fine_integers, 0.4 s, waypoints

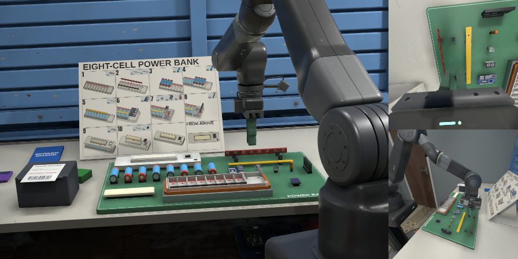R 672 -60 70, -1 0 -100, -97 23 1, 12. Camera -613 470 476, 93 -27 -26, -29 -96 -4
67220,-6040,7019,19482,-24589,-66,1222

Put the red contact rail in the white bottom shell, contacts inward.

69690,-8245,5419,19418,-24534,168,1222
